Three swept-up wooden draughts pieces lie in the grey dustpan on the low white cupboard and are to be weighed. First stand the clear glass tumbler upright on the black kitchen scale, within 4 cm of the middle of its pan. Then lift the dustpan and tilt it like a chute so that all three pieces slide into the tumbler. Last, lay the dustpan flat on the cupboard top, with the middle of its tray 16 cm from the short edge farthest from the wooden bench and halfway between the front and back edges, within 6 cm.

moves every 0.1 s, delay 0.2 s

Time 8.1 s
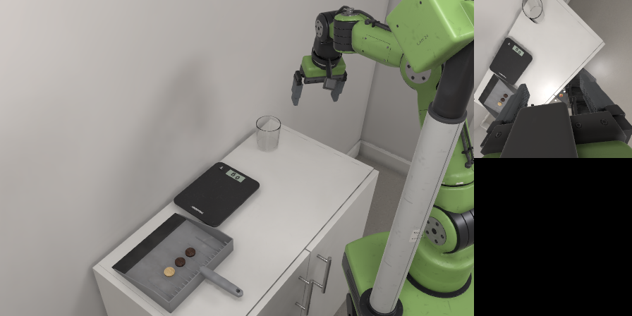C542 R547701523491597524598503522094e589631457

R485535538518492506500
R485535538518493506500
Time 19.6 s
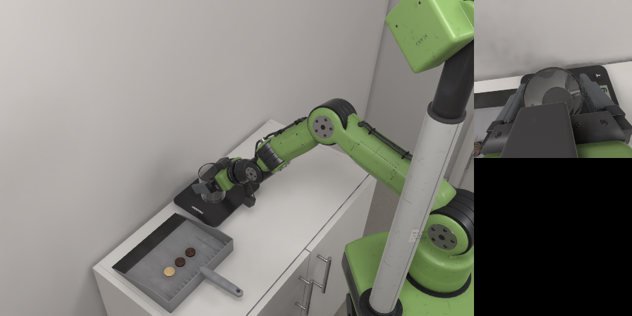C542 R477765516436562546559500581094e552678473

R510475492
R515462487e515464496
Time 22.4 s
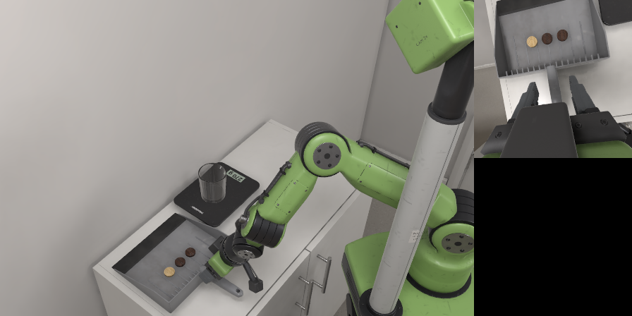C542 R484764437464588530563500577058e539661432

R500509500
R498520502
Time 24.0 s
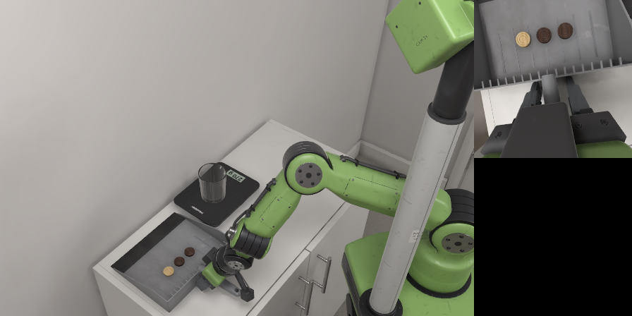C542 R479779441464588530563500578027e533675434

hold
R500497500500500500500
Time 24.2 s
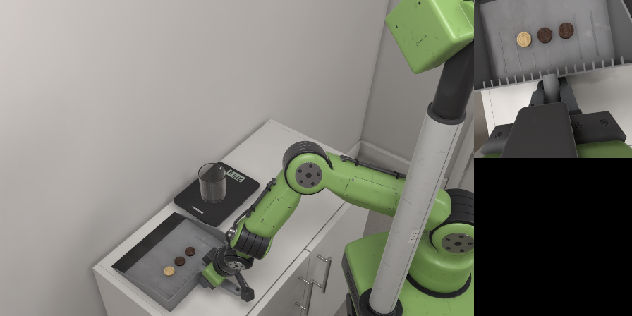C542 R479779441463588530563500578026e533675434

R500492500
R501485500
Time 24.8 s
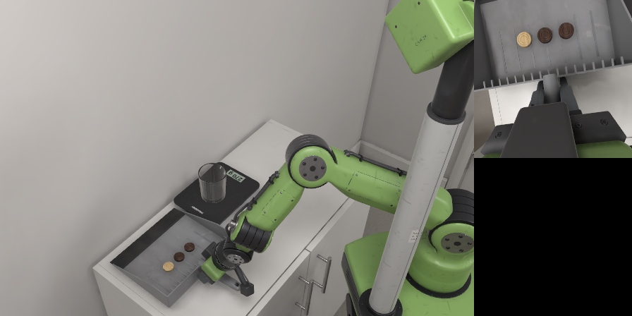C542 R479770441464589529563500578026e536668434

R501484500
hold
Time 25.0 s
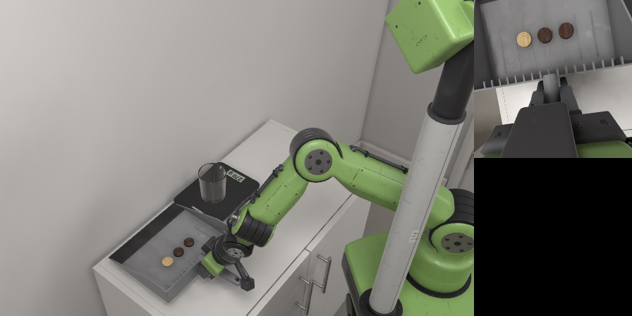C542 R479766441464589529563500578026e537665434

hold
hold
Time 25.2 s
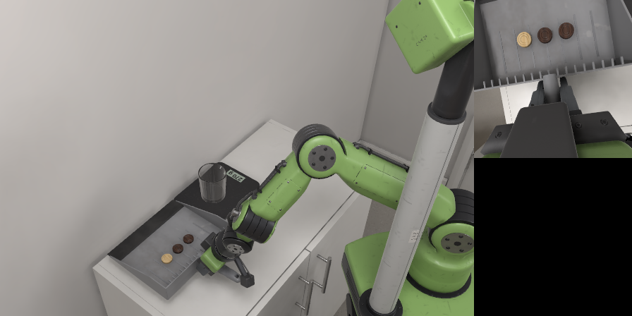C542 R479765441464589529563500578026e538664434

R505489502501501501500
R511478505501501502500
R516466508501502502500
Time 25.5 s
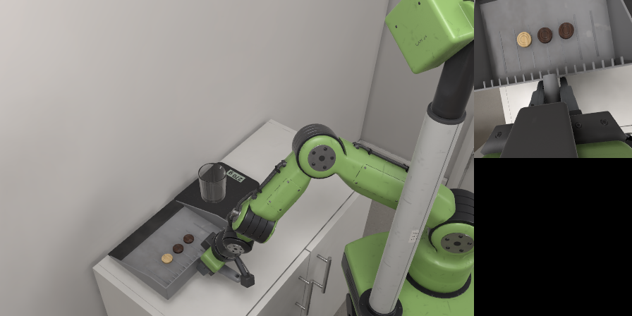C542 R480763441464589530563500577026e539663434

R520461509501503502500
R523457509498503503500
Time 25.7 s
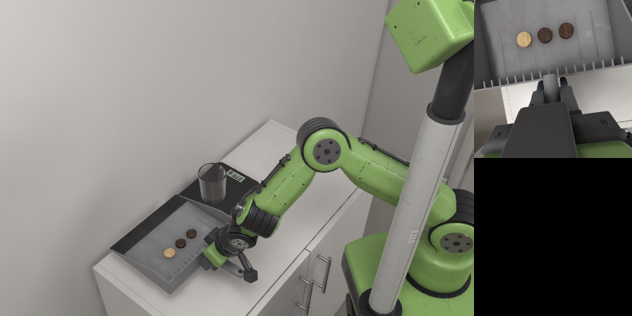C542 R484756443464588530564500577026e542657435

R524457510495503506500e535465517
R524464510492504508500e537469521
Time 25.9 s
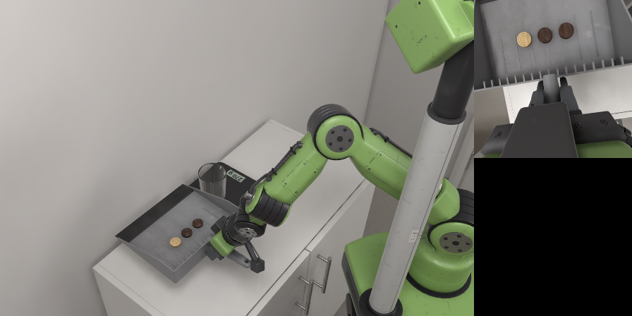C542 R487750444463588530566502576026e548649436

R522473510490504510500e536475520
R520479508488504511500e535479518
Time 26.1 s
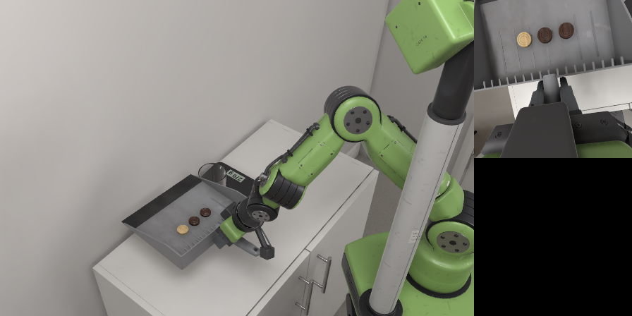C542 R492742447459587526567510573026e556642441

R519482507488503512500e534482516
R519484507490503511500
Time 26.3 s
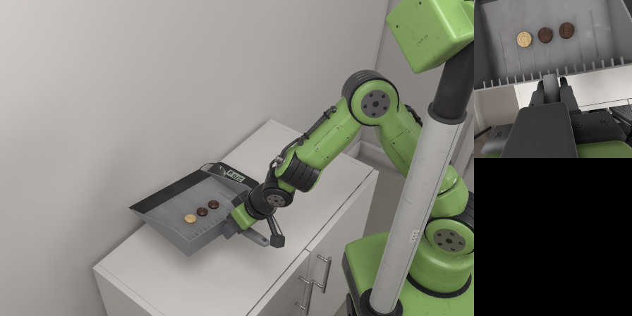C542 R496738448453586520568521570026e564638445

R519486507491503510500
R517489506493502508500
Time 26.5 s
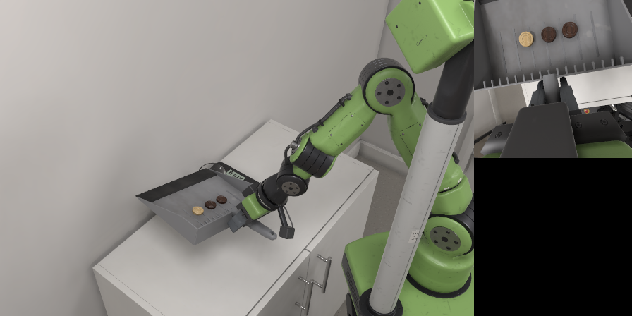C542 R501734450445583513567534566026e571634448

R514492506496501505500
R508495503498501503500
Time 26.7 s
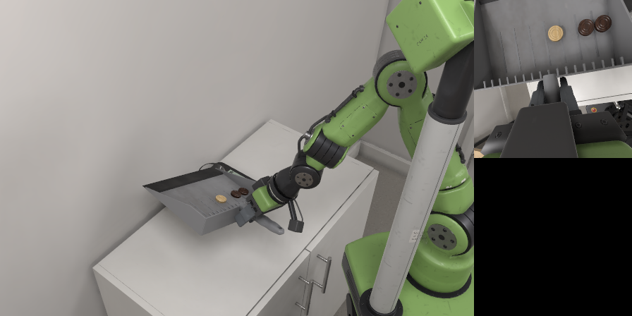C542 R505732452441580509566541563026e576632450

hold
R501498499
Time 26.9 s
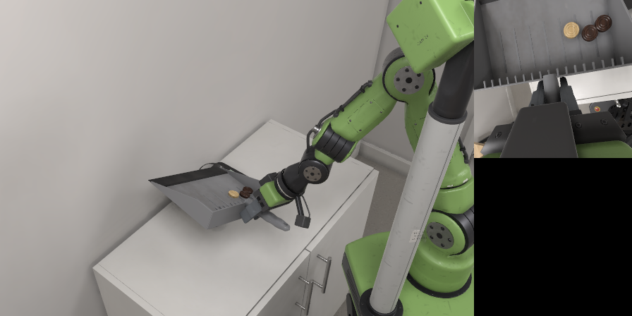C542 R506732452440580509566542562026e578632451

hold
R502497500501500500500
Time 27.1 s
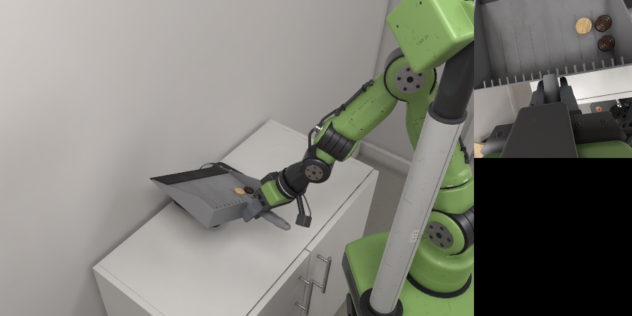C542 R506732452440580509566543562026e578632451

R500492501498499497500
R498486502495499495500
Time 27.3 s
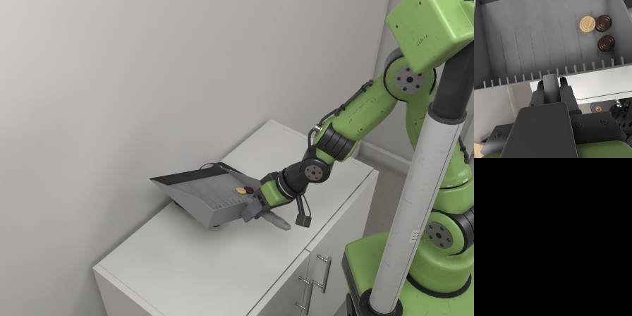C542 R506732452441581508566542562026e578632450

R496483505494499494500
R495483505494500494500
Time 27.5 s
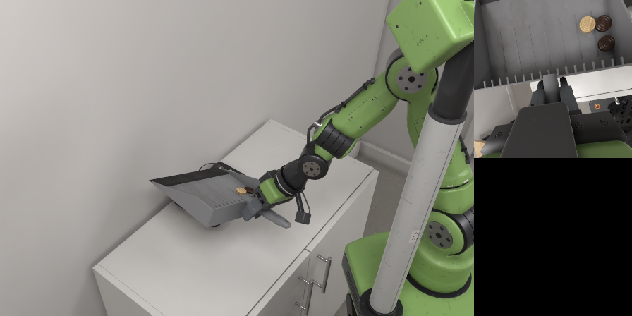C542 R505730453445583505568542561026e580631450

R495484506494500494500
R495485505495500495500
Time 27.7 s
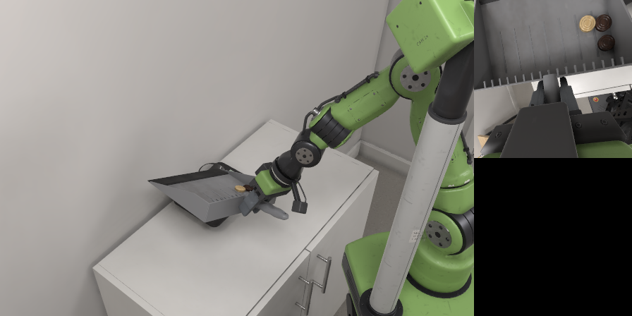C542 R504727454449586500570541559026e581631451

R495487505495500496500
R495488505496500497500
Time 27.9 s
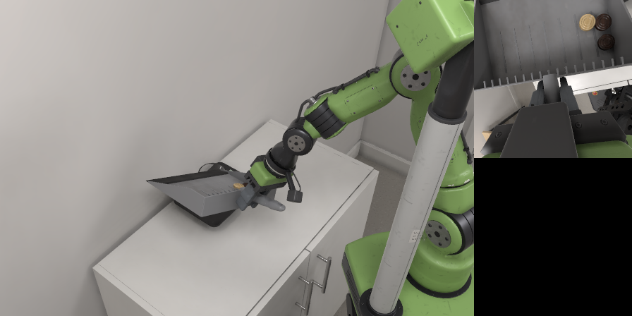C542 R503724455453588496572540557026e581631452

R496488505496500497500
R496488505496500496500
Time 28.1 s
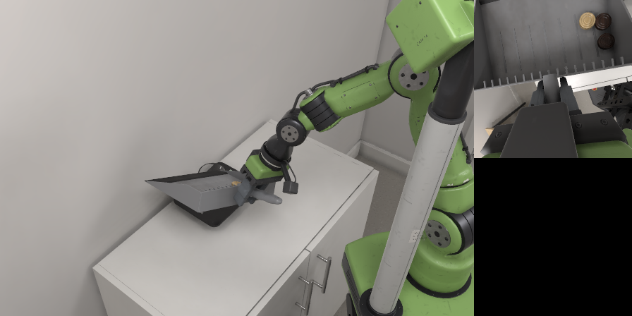C542 R501721457457590492573540555026e581632453

R495488506495500496500
R494488506496500496500
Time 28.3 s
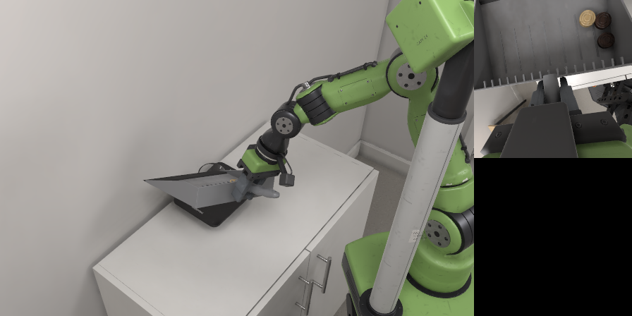C542 R501720458460591489574539554026e580633454

R494488507496500496500
R494487506495500496500
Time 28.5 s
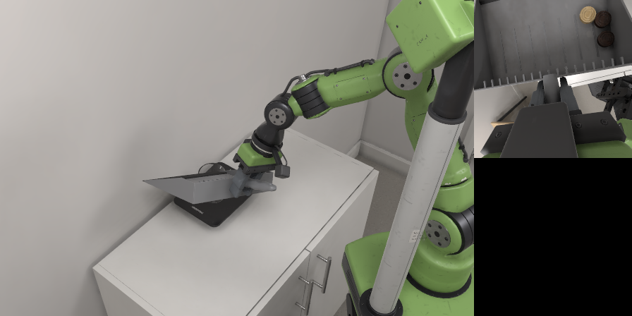C542 R499718459463592486576539553026e578634456

R493486508494500495500
R491485509494500495500
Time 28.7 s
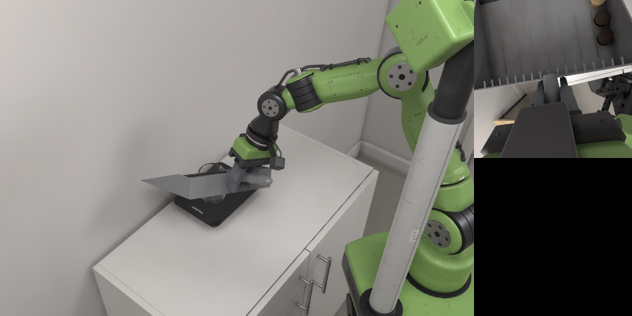C542 R498715461467593482577538551026e577636457

R490485509494500494500
R491486509494500495500
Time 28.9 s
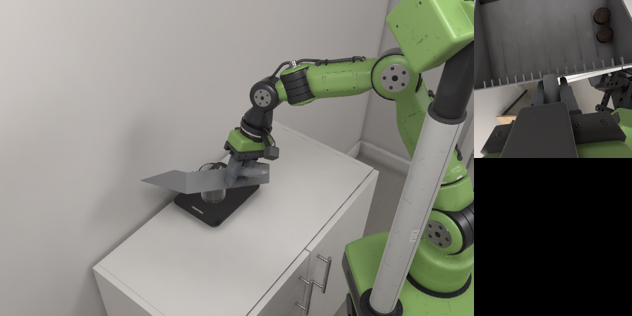C542 R496713463471593477579537549026e574639459

R492487508495500495500
R493489508496500496500
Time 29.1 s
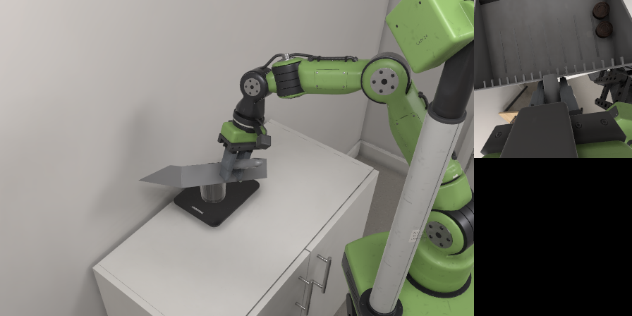C542 R494710465476593472581535547026e569643461

R496492504
hold
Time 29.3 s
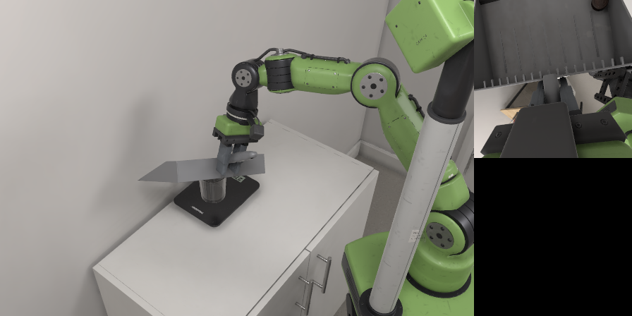C542 R492708466479593469582534546026e565646462

hold
hold
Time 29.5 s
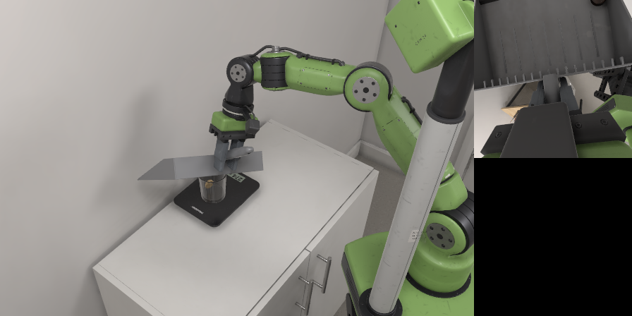C542 R492707467480593469582534546026e565647462

hold
hold
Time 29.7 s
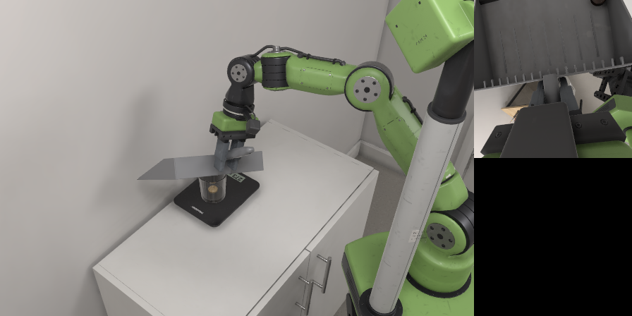C542 R492707467480593469582534546026e565647462

hold
R501498499
R501498498
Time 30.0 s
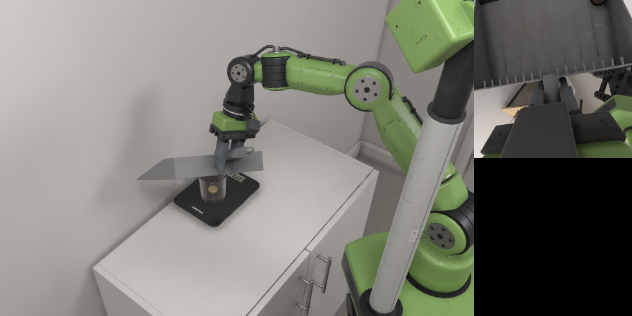C542 R492707467480593469582534546026e565647462

hold
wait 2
R503496502499497498500
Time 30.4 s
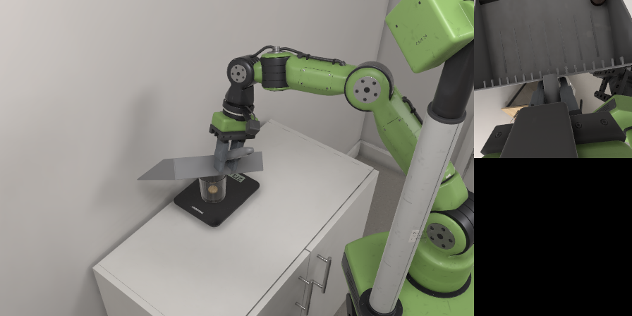C542 R492708467480593469582534546026e565647462

R505494505498494496500
R505493506498492495500
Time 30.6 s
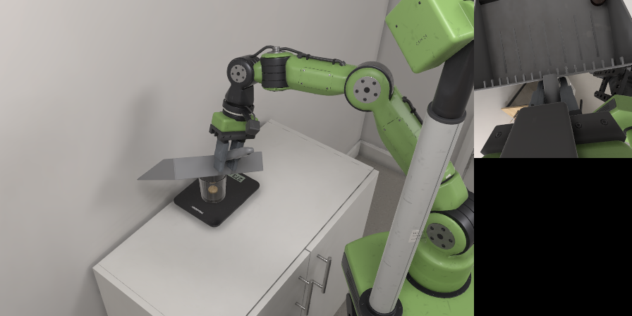C542 R492707467481593468582533547026e564648462

R504493507498492496500
R503493506498493496500
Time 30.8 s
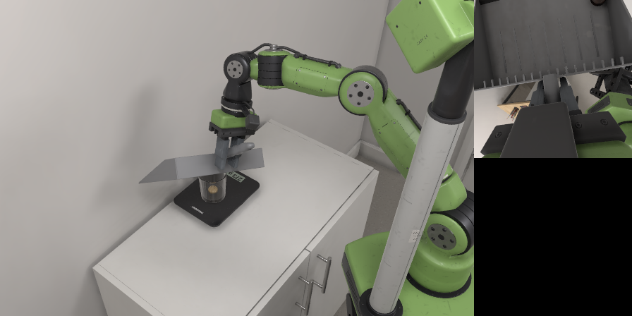C542 R493706469487593465580531551026e560651462

R503494505499494496500
R503495503499495497500
